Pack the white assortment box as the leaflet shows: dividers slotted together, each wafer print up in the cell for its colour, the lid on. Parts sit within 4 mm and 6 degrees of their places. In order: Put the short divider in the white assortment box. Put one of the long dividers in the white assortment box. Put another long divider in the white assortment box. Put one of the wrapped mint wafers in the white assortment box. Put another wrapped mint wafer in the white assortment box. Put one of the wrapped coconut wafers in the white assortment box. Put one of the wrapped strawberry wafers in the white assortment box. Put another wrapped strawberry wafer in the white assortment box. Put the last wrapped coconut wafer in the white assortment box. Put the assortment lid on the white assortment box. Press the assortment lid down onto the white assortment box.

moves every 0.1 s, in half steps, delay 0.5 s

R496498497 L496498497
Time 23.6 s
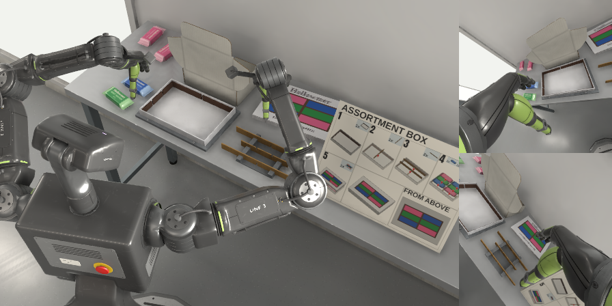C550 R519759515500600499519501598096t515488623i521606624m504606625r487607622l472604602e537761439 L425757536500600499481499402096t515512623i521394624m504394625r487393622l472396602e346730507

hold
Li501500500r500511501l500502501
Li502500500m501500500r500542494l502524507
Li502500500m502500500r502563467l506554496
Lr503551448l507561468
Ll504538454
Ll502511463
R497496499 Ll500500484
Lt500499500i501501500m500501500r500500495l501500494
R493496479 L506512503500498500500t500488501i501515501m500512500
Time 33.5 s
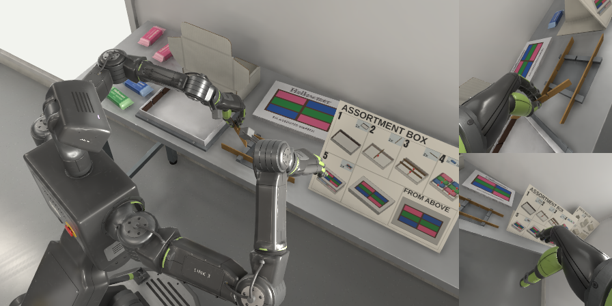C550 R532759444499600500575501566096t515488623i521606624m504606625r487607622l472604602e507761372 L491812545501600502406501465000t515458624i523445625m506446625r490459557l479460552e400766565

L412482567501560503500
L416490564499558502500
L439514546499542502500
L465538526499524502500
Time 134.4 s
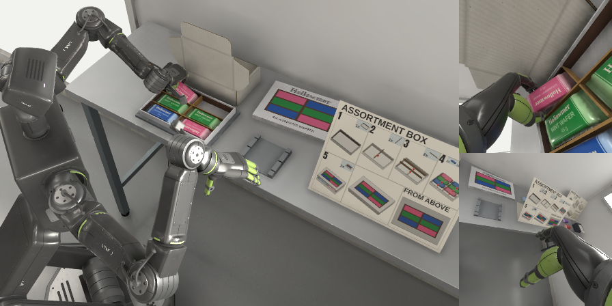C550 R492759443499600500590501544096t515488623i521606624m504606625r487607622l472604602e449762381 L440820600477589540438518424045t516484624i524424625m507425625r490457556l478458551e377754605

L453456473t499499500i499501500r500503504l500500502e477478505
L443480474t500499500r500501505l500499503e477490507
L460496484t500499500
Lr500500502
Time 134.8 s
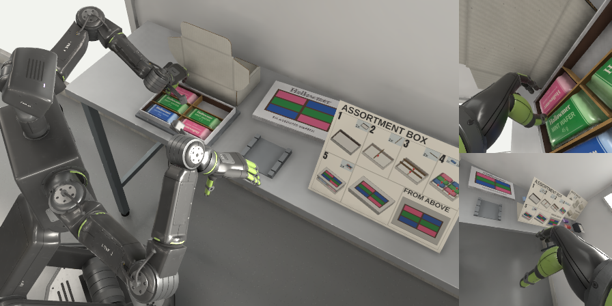C550 R492759443499600500590501544096t515488623i521606624m504606625r487607622l472604602e449762381 L440820599477589540438518424061t516492625i524416625m507416625r490458558l478460552e377754605

Lr500500501l500500501
hold
hold
L496498499l501501501
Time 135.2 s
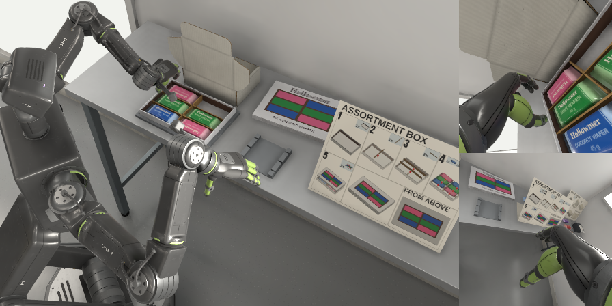C550 R491759443499600500590501544096t515488623i521606624m504606625r487607622l472604602e449762381 L431812594478589540438519424062t515492624i524415625m507415625r490460563l478461556e373749606

L496498497
hold
hold
hold
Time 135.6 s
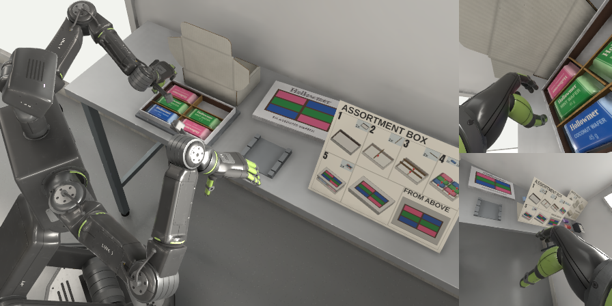C550 R492759443499600500590501544096t515488623i521606624m504606625r487607622l472604602e449762381 L430812594477589540438518424062t515492624i523415625m507415625r490460566l478460558e372749606

B501498500
B504493500
L498498500 B509485500
B514476500
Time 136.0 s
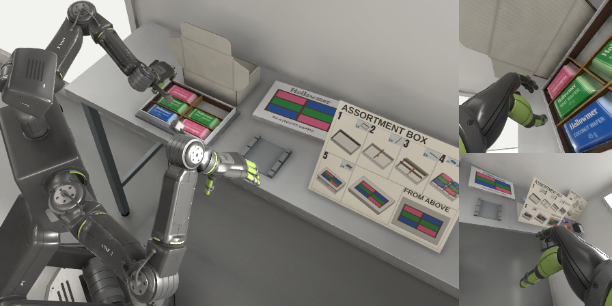C550 R491759443499600500590501544096t515488623i521606624m504606625r487607622l472604602e449762381 L430812593477589540438518424062t515492624i523415625m507415625r490460566l479461559e372749606

B518468500
B522461500
B526455499
B529451499
B532447500
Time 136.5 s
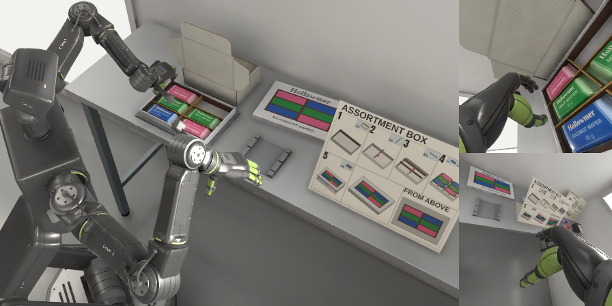C550 R493758442499600499590501544096t515488623i521606624m504606625r487607622l472604602e452762379 L432812592477589540438518424062t515492624i523415625m507415625r490460566l479461559e375749604

B534443500
B535440500
B535439500
B535439500
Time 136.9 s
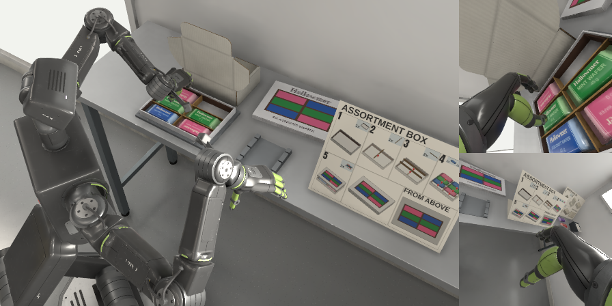C550 R509759431499600500590501544096t515488623i521606624m504606625r487607622l472604602e467762369 L448812581477589540438518424062t515492624i523415625m507415625r490460566l479461559e391749593

B535441499
B534444499
B531447500
B528451500
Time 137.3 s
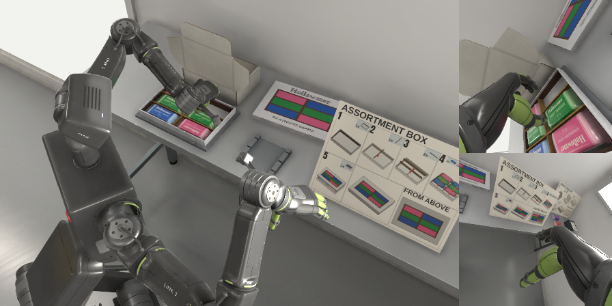C550 R533759416499600500590501544096t515488623i521606624m504606625r487607622l472604602e491762353 L471812566477589540438518424062t515492624i523415625m507415625r490460566l479461559e414749578

B525456500
B522463500
B518470500
B513478500
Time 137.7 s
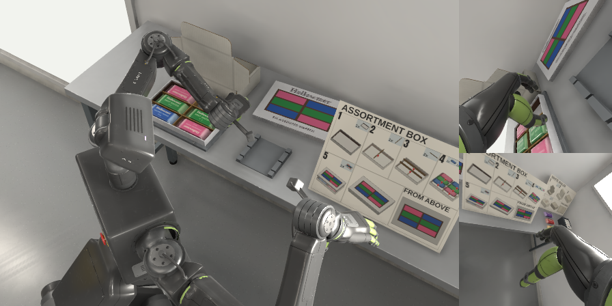C550 R558759398499600500590501544096t515488623i521606624m504606625r487607622l472604602e515762337 L497812549477589540437518424062t515492624i523415625m507415625r490460566l479461559e439749562

B508486500
B504494500
hold
hold
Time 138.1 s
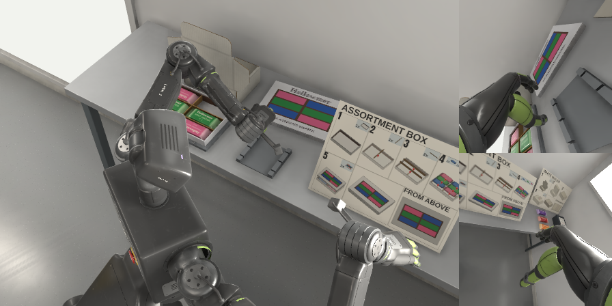C550 R576759386499600500590501544096t515488623i521606624m504606625r487607622l472604602e534762325 L515812537477589540438518424062t515492624i523415625m507415625r490460566l479461559e457749550

hold
hold
hold
hold
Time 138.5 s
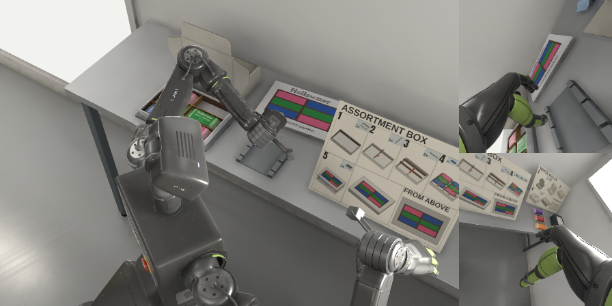C550 R583759382499600500590501544096t515488623i521606624m504606625r487607622l472604602e540762321 L521812533477589540437518424062t515492624i523415625m507415625r490460566l479461559e463749546

hold
hold
L520494519491500491500
L545490537481500479500
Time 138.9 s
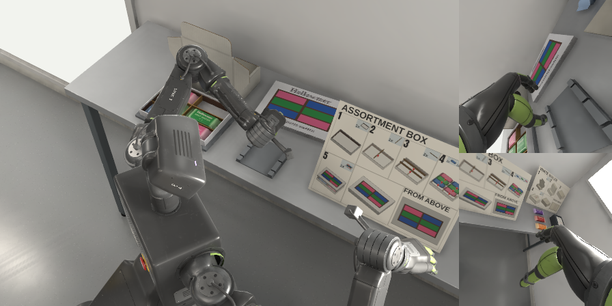C550 R582759383499600500590501544096t515488623i521606624m504606625r487607622l472604602e540762320 L521812533477589540438518424062t515492624i523415625m507415625r490460566l479461559e464749545

L565488554472498470500
L578488562467500463500e459516516
L586486561465500461500
L591482555463500458500
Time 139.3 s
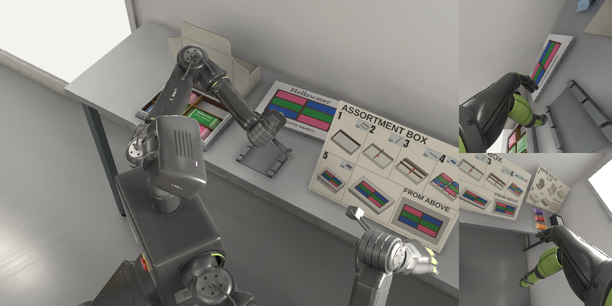C550 R583759382499600500590501544096t515488623i521606624m504606625r487607622l472604602e540762320 L521812533477589540437518424062t515492624i523415625m507415625r490460566l479461559e464749545

L595486544463500458500
L596486534463498458500
L600488522462498456500e527522496
L603488513462500456500
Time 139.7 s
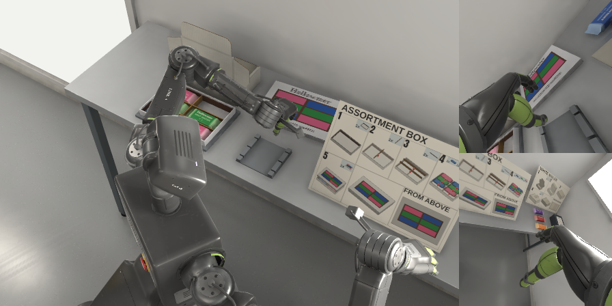C550 R583759382499600500590501544096t515488623i521606624m504606625r487607622l472604602e540762320 L535811542495597523441515420062t515492624i523415625m507415625r490460566l479461559e457752549

L602490504465500459500
L597490498467498461500
L580492493472498468500
L559494494479500475500
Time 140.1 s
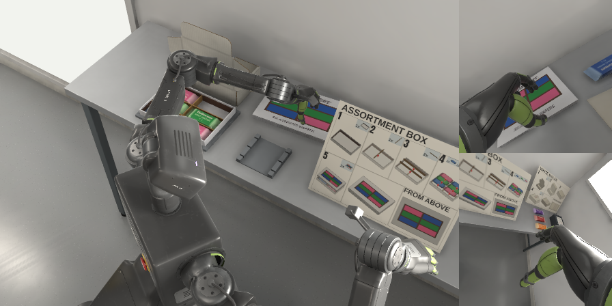C550 R583759383499600500590501544096t515488623i521606624m504606625r487607622l472604602e540762320 L557808551523597496446510416062t515492624i523415625m507415625r490460566l479461559e457758550

L531496496488500486500
L508498499
hold
hold
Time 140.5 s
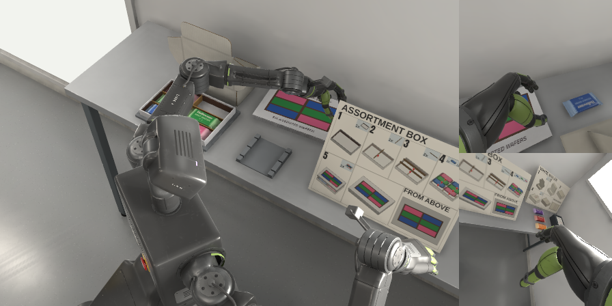C550 R583759383499600500590501544096t515488623i521606624m504606625r487607622l472604602e540762320 L580806552550582473449503414062t515492624i523415625m507415625r490460566l479461559e466763547

hold
L498498500
hold
hold
